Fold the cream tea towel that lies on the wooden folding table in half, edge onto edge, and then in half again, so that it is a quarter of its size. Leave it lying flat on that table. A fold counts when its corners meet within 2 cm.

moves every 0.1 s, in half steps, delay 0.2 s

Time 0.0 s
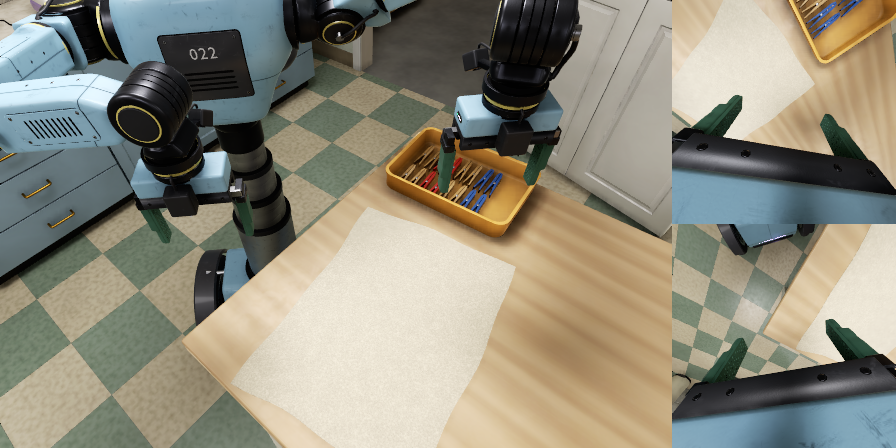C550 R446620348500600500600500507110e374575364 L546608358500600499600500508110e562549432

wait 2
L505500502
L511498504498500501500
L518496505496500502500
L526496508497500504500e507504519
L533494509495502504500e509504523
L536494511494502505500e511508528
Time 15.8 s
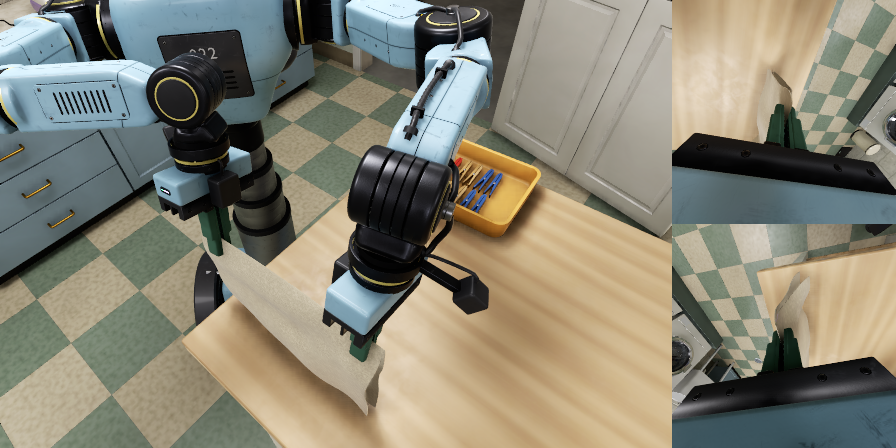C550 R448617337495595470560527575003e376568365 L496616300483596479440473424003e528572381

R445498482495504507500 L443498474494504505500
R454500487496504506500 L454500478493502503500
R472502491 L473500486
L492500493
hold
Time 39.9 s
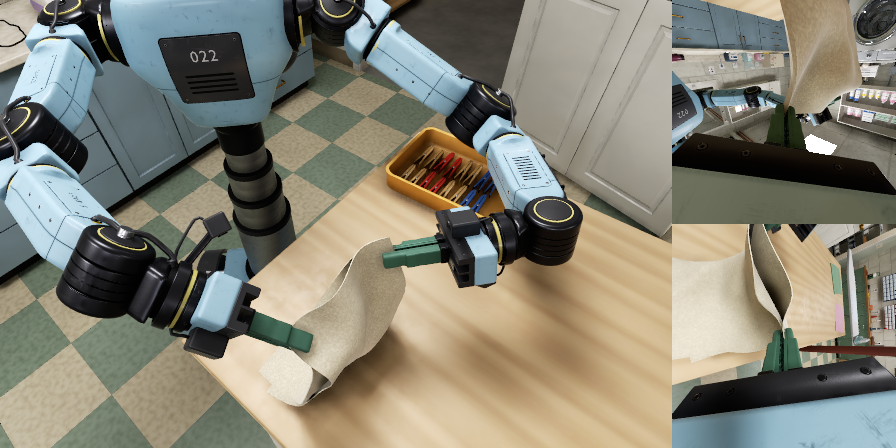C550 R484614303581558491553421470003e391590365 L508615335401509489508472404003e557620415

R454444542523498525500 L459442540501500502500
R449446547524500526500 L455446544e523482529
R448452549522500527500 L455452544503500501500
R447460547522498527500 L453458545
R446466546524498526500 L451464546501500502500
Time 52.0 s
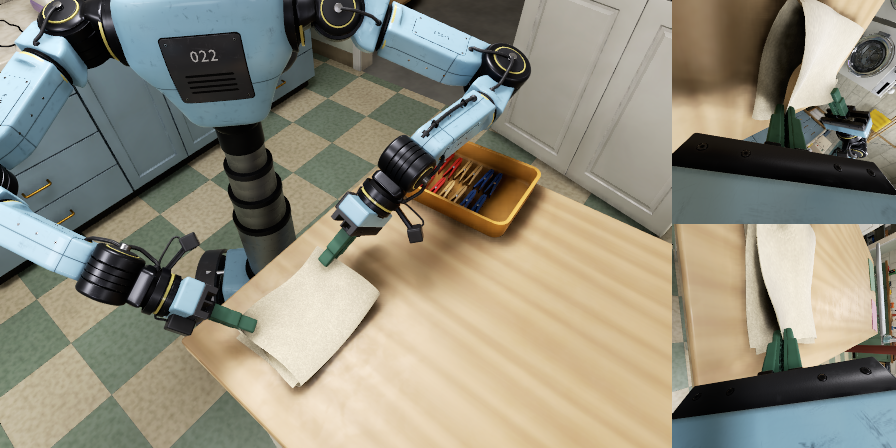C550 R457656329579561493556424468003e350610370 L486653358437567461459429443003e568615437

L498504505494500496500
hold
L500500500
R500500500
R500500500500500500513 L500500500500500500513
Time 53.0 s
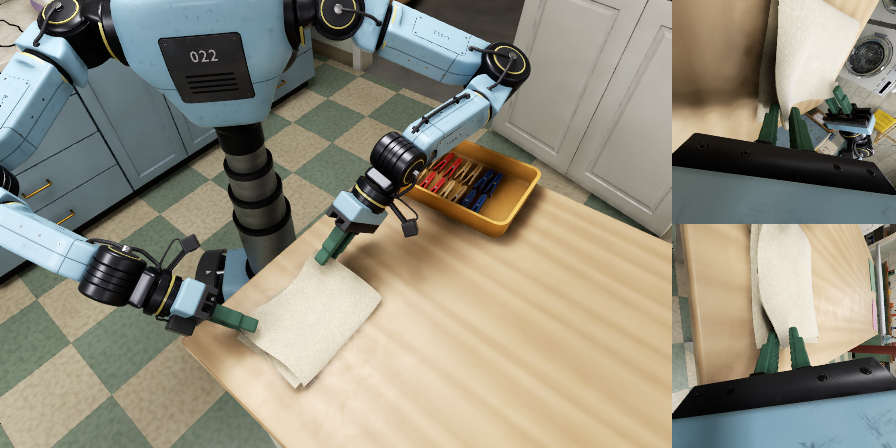C550 R457658330579561493556423468016e350611370 L485655359441568457455428448016e568615438

R473496504 L514488515
R458490505 L522480523
R447484505 L530470526502500499500
R441470506 L537456527505500496500
R439458507 L542446522509500491500
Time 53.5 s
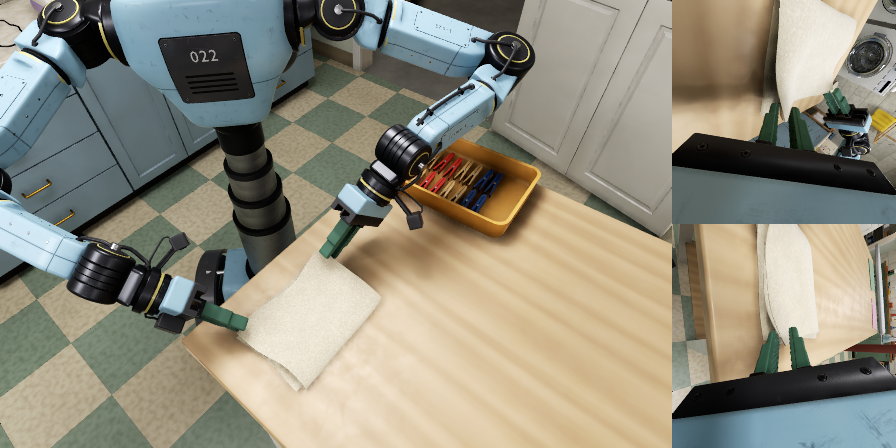C550 R451657330579561492555423468016e345610372 L488652363441568457455428448016e571610442

R445446506 L542438513513500489500
R454440506e458466518 L540432505516502488500
R462434505e465462515 L539430497516502488500
R467432505e472462511 L536430492514500487500
R473430504 L532430489512500488500
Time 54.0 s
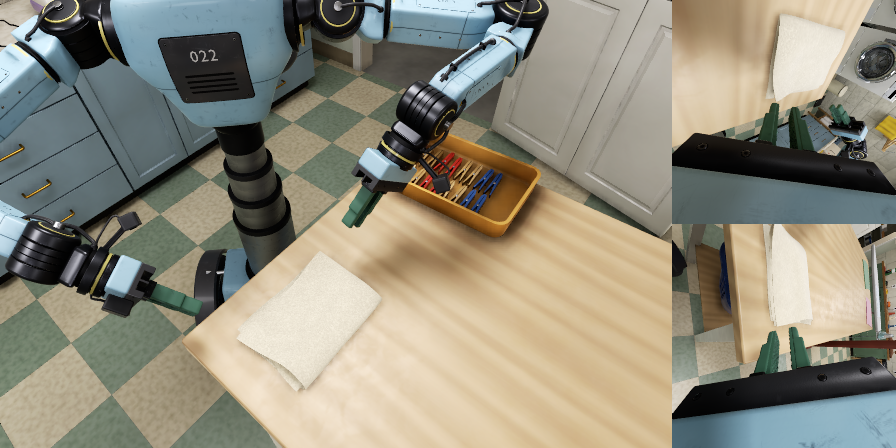C550 R436645332579560492555423468016e331604378 L499637368446576464450437441016e574596447

R477434502 L528432489511500490500
R487460502 L516456492508500494500
R497486499 L505486497
R500500500
hold
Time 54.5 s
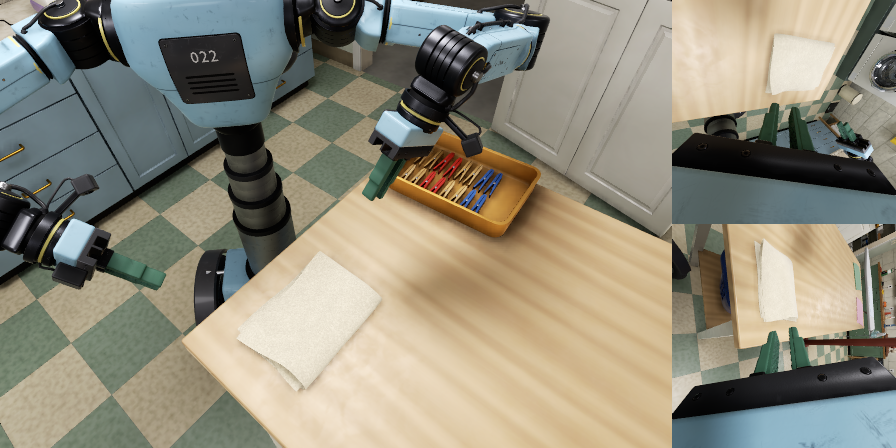C550 R429628333579560492555423468016e325596380 L507620366454584472444448435016e573598439

hold
hold
L478514495499500498500
L455530490498498496500
L443538487498498496500
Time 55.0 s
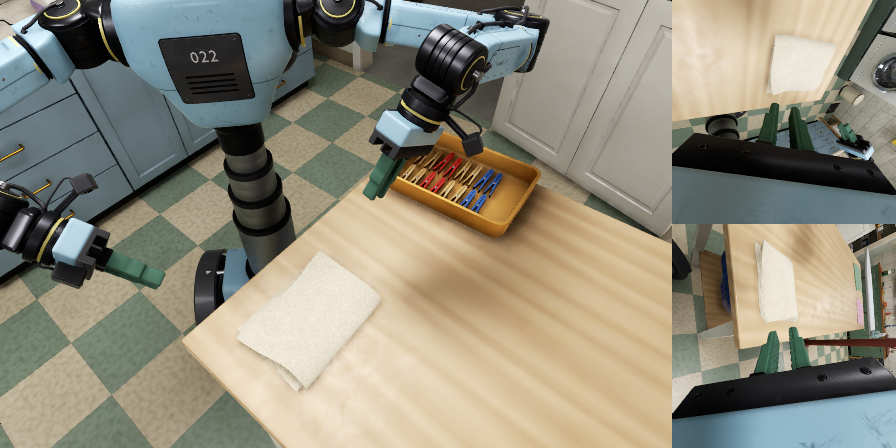C550 R429628333579560492555423468016e325596380 L506620365454584472444448435016e573598438

L441544488497498495500
L442548490499496494500
L445552491499496494500
L449558491498496492500
L456564492496496491500
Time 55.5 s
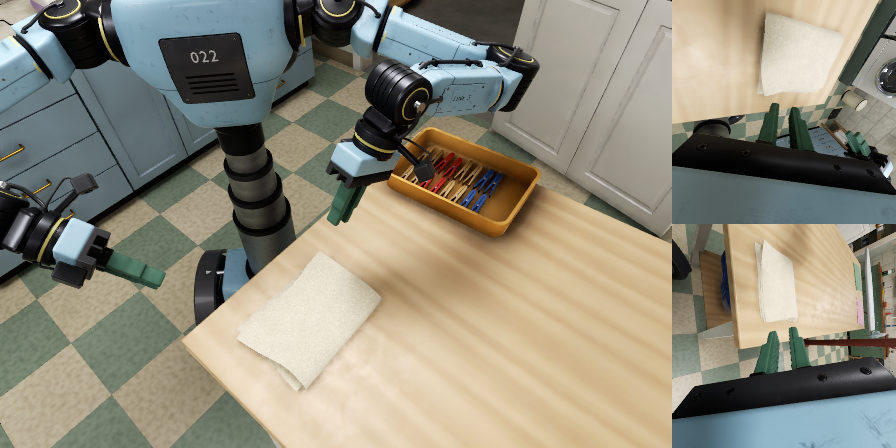C550 R429628333579560492555423468016e325596380 L490633362460587470443451434016e566611424

L468568493497496493500
L479568497
L489560501499498498500
L496548502
L499538503
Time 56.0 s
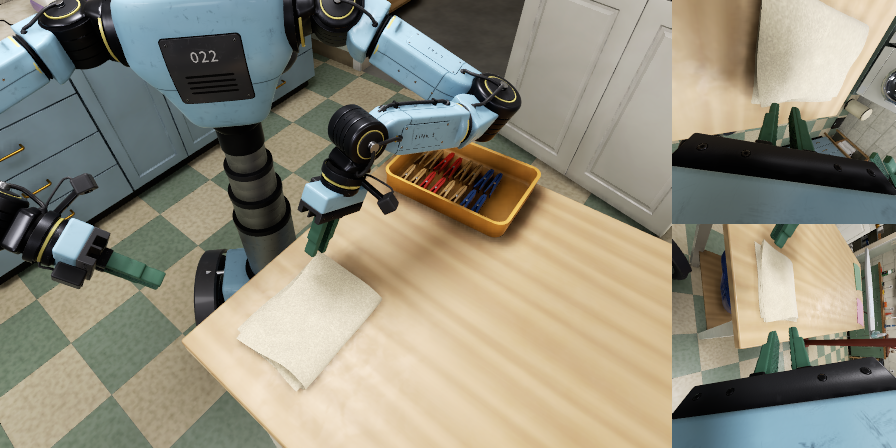C550 R429628333579560492555423468016e325596380 L482651360465588468443453433016e560621420

L501528502
L502516504
hold
L500500500
hold
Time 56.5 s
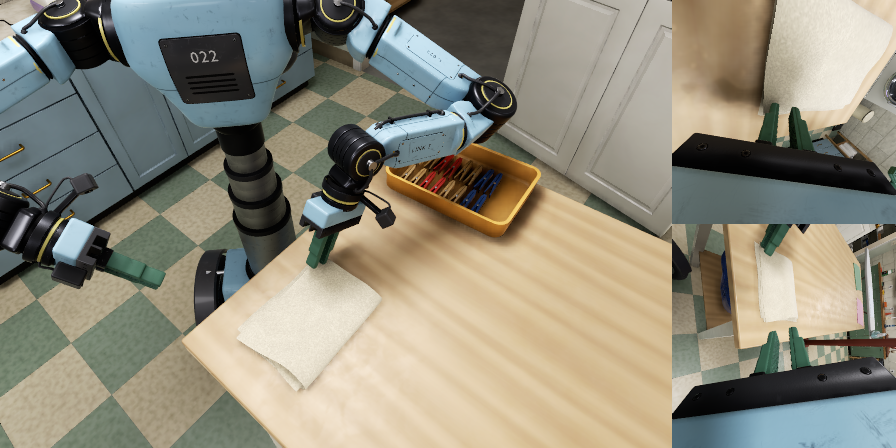C550 R429628333579560492555423468016e325596380 L482657361465588468443453433016e560623422

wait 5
L501502502
hold
L500504500
L500504500
L500504500
L500504500
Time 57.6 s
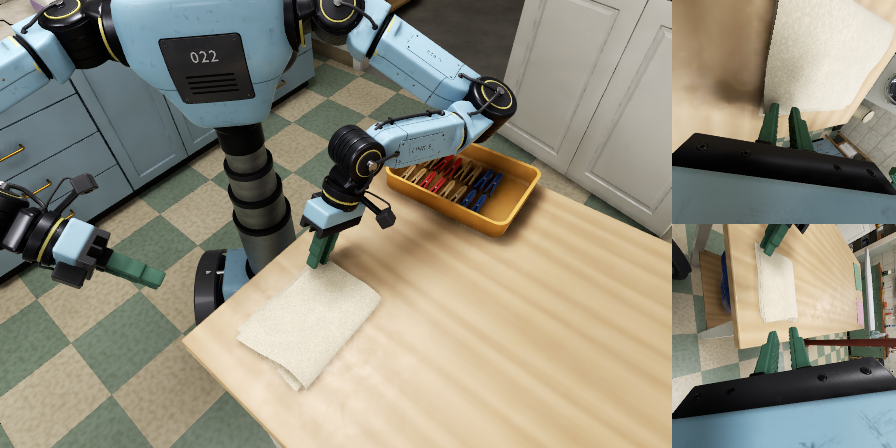C550 R429628333579560492555423468016e325596380 L482658361465588468443453433016e560623423

hold
L500502500
L500504500
hold
hold
